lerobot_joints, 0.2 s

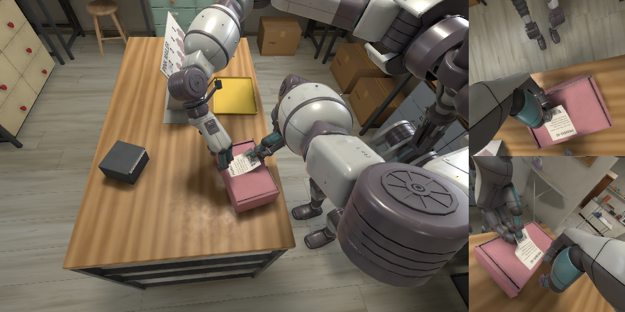R joints 120 45 -108 97 -52 59 107, 666 -114 943, 0 0 -100, -32 95 0, 32, tips 21 32 153, 30 84 154, 6 84 155. L joints 122 11 -110 121 -109 76 125, 533 -103 927, 78 12 -62, 60 15 79, 0, tips 21 -50 152, 30 -66 154, 6 -65 153. Torso joints 460. Base. Camera 774 295 1574, -21 -52 -83, -96 29 6
{"right_j1.pos": 119.8, "right_j2.pos": 45.0, "right_j3.pos": -108.3, "right_j4.pos": 96.9, "right_j5.pos": -51.9, "right_j6.pos": 58.6, "right_j7.pos": 107.2, "right_grip.pos": 27, "right_thumb_x.pos": 21.4, "right_thumb_y.pos": 31.6, "right_thumb_z.pos": 153.0, "right_index_x.pos": 29.9, "right_index_y.pos": 84.2, "right_index_z.pos": 154.3, "right_middle_x.pos": 5.8, "right_middle_y.pos": 84.2, "right_middle_z.pos": 154.8, "left_j1.pos": 122.1, "left_j2.pos": 11.0, "left_j3.pos": -110.3, "left_j4.pos": 121.2, "left_j5.pos": -108.6, "left_j6.pos": 76.0, "left_j7.pos": 125.1, "left_grip.pos": 0, "left_thumb_x.pos": 21.5, "left_thumb_y.pos": -50.2, "left_thumb_z.pos": 152.2, "left_index_x.pos": 30.2, "left_index_y.pos": -66.5, "left_index_z.pos": 153.6, "left_middle_x.pos": 5.7, "left_middle_y.pos": -65.4, "left_middle_z.pos": 153.5, "t1.pos": 460.0, "forward.pos": 0.0, "left.pos": 0.0, "turn_left.pos": 0.0}

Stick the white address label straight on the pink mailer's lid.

{"right_j1.pos": 119.8, "right_j2.pos": 45.0, "right_j3.pos": -108.3, "right_j4.pos": 96.9, "right_j5.pos": -51.9, "right_j6.pos": 58.6, "right_j7.pos": 107.1, "right_grip.pos": 28, "right_thumb_x.pos": 21.5, "right_thumb_y.pos": 31.2, "right_thumb_z.pos": 153.1, "right_index_x.pos": 30.0, "right_index_y.pos": 84.4, "right_index_z.pos": 154.3, "right_middle_x.pos": 5.8, "right_middle_y.pos": 84.4, "right_middle_z.pos": 155.0, "left_j1.pos": 121.4, "left_j2.pos": 11.7, "left_j3.pos": -109.7, "left_j4.pos": 119.9, "left_j5.pos": -105.8, "left_j6.pos": 75.2, "left_j7.pos": 122.4, "left_grip.pos": 0, "left_thumb_x.pos": 21.5, "left_thumb_y.pos": -53.4, "left_thumb_z.pos": 151.2, "left_index_x.pos": 30.1, "left_index_y.pos": -64.2, "left_index_z.pos": 152.8, "left_middle_x.pos": 5.8, "left_middle_y.pos": -63.6, "left_middle_z.pos": 152.6, "t1.pos": 460.0, "forward.pos": 0.0, "left.pos": 0.0, "turn_left.pos": 0.0}
